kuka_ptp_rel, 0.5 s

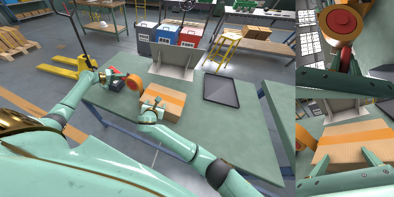R joints 41 -6 -79 89 6 -100 105, 461 134 879, 85 13 -51, 15 -99 0, 90. L joints 12 41 10 82 121 -65 -164, 546 408 920, 75 -59 -30, 0 45 -89, 22. Torso joints 329. Base. Head 25 52. Camera 136 34 1358, 56 26 -79, 43 -90 0

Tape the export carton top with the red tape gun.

R: PTP_REL {A1 -0.02, A2 -0.14, A3 -0.03, A4 -0.11, A5 -0.04, A6 -0.08, A7 0.01}
L: PTP_REL {A1 0.46, A2 1.04, A3 0.41, A4 -1.00, A5 0.58, A6 -1.12, A7 -0.24}
L: GRIP(12.1)
SET_base({forward 0.0, left -0.2, turn_left -0.08})
